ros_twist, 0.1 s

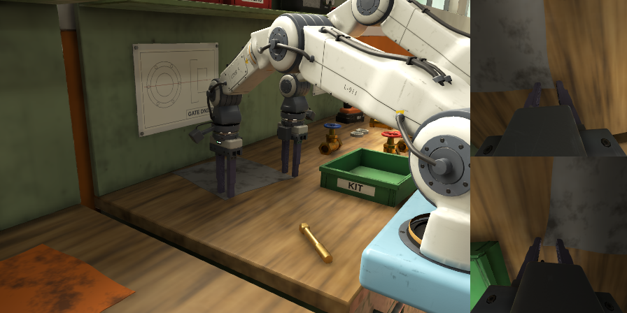R 764 -278 872, 0 0 -100, 98 -22 0, 28. L 814 -48 871, 0 0 -100, -98 21 0, 28. Camera 245 647 1237, 59 -75 -29, -79 -62 1

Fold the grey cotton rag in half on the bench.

right_twist: {linear: {x: 0.001, y: 0.000, z: -0.005}, angular: {x: 0.00, y: 0.00, z: 0.00}}
right_gripper: {position: 0.028}
left_twist: {linear: {x: -0.001, y: 0.003, z: -0.005}, angular: {x: 0.00, y: 0.00, z: 0.00}}
left_gripper: {position: 0.028}
